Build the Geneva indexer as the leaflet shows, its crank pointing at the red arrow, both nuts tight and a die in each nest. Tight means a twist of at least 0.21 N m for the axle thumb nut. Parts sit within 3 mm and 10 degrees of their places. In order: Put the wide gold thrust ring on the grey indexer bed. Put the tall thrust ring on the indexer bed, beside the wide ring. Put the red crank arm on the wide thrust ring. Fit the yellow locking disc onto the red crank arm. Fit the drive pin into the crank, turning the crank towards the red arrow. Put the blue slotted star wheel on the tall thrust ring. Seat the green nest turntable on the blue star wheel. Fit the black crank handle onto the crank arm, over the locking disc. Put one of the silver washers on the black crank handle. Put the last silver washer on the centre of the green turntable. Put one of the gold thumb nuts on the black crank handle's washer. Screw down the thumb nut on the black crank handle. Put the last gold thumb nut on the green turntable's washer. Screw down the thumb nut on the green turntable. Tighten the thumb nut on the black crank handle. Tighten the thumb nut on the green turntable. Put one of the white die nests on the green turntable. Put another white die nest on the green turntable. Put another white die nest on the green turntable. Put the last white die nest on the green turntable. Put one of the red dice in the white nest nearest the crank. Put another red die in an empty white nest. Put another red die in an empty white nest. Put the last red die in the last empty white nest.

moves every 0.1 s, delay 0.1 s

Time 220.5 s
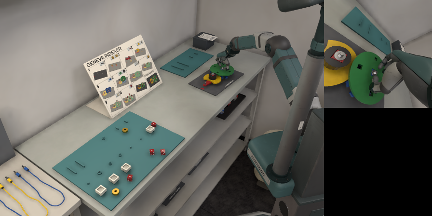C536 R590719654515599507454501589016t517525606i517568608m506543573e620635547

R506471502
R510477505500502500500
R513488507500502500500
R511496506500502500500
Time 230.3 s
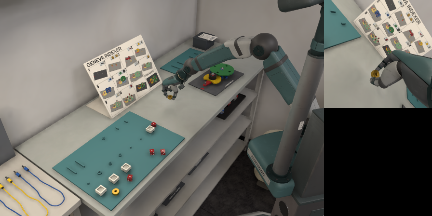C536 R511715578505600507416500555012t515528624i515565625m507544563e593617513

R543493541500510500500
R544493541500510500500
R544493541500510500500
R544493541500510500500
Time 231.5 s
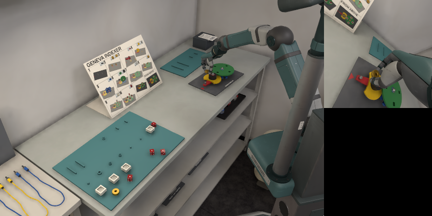C536 R564707627507600503448501586012t515528624i515565625m507544563e613618530

R515510513
R505511505
R502507502
hold
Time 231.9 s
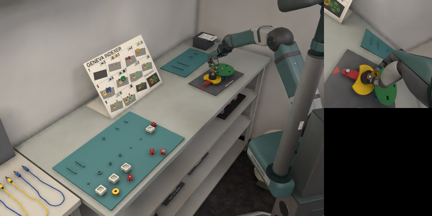C536 R572710634508600503453501588012t515528624i515565625m507544563e615621534

R501501499500500500500
hold
hold
hold
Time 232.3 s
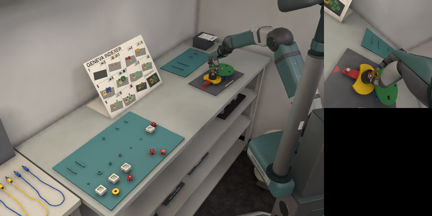C536 R572711634508600503453501588012t515528624i515565625m507544563e615621534

R500500500
R500502500499500500500
R500503500
R500504500
R500505500
R500505500
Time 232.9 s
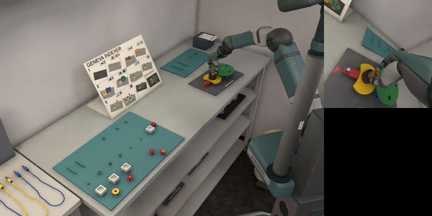C536 R572712634508600502453502588012t515528624i515565625m507544563e615622535

hold
hold
hold
hold
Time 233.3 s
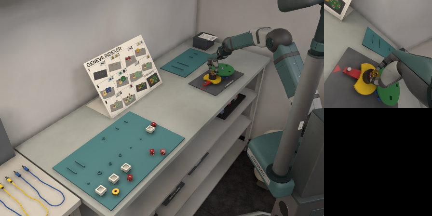C536 R572713634508600502453502588013t515528624i515566625m507544563e615622535

hold
Rt501507498i501493498
Rt500499500i500499500
Rt500498500i500502500
Rt500496500i500504500
Rt500490500i500510500m500499503
Ri500510500m500500506
Ri500506500m500500506
Rm499500506
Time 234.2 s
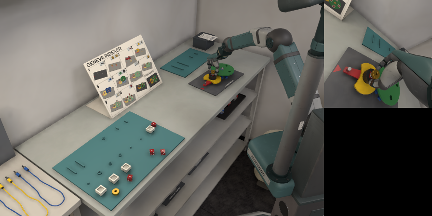C536 R572713634508600502453502588025t515519624i515575625m507544566e615622535

Rm499500505
R500500500
R501500499499503502500m500500502
R503500497499508505500
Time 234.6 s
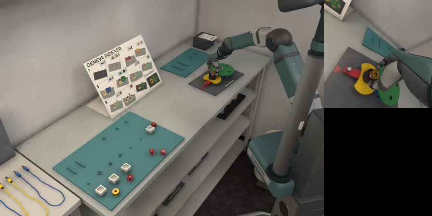C536 R572713634508600502453502588029t515517624i515577625m506544573e615622535

R503500496499509506500m500500501
R503500496499507505500
hold
R501500500500501501500
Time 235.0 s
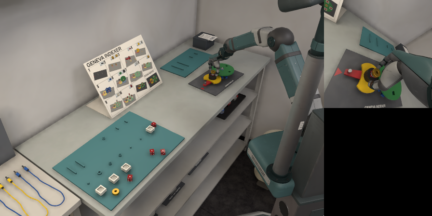C536 R573713633501600500463500593029t515517624i515577625m506544574e616621534

R500500500
hold
hold
hold
R508500499500501500500
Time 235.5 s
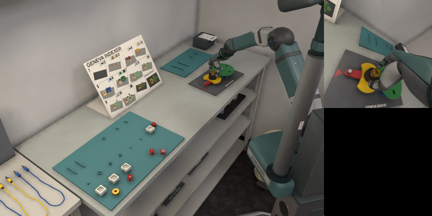C536 R573713633500600500464500593029t515517624i515577625m506544574e616621534

R515500497500502500500
R515499492500502500500
R510500489
R506500488
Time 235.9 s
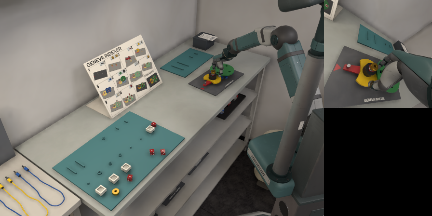C536 R578713630500600500466500594030t515517624i514579625m506544574e618618532

R504500488i501496500
R501500487
R498500487499499500500i502494500
R493501489499498500500i502494500
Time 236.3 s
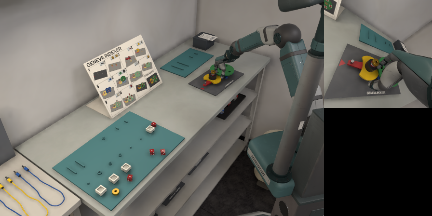C536 R580713626500600500466500594030t515517624i514579625m506544574e619615529

R489501491500497500500i502495500
R486501494
R486501498500497500500
R487501502i501503500
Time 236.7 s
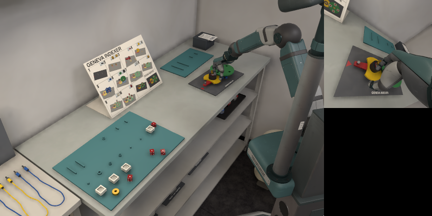C536 R576713622500600500464500593026t515517624i516572625m506544574e618614527

R490500506i500504501
R492500508i500505501
R494500510i499507501
R496500513i499508500
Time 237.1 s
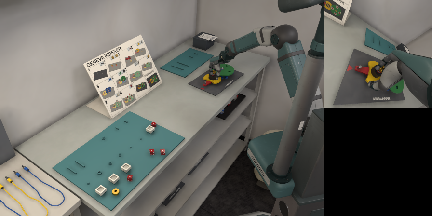C536 R572713625500600500462500592026t515517624i517571625m506544574e616616529

R498500516i498508500
R504500516500501500500i498507500
R510500514500502500500i498505500
R514500508500503500500
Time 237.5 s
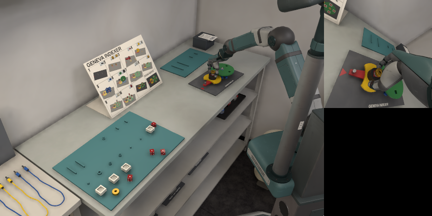C536 R572713631500600500463500593030t515517624i515580626m506544574e615619532

R516500501500503500500i500498500
R514500494i500497500
R511500490500501500500i500497500
R507500488i500497500
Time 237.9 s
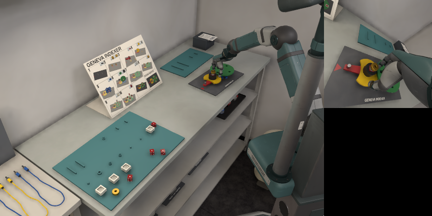C536 R578714630500600500466500594031t515517624i515580626m506544574e618619532

R504500488i501495500
R501500487500499500500i501494500
R497500487i502493499
R493500488500498500500i502493499
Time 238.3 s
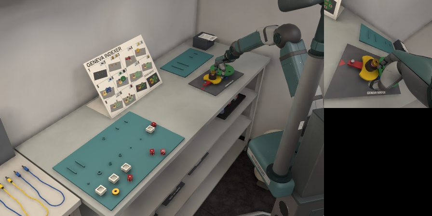C536 R580713626500600500466500594030t515517624i514579625m506544574e619615529

R489500492500497500500
R487501495i502498500
R486501498499497500500i501501501
R487501502i501503501
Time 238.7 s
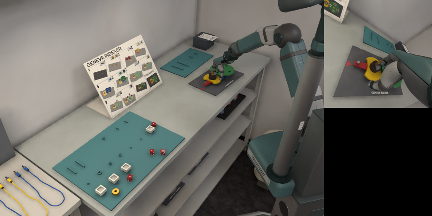C536 R576713623499600500464500593026t515517624i516572624m506544574e618614527

R490500506i500504501
R492500508500499500500i500506501
R494501510
R495501513i498508501
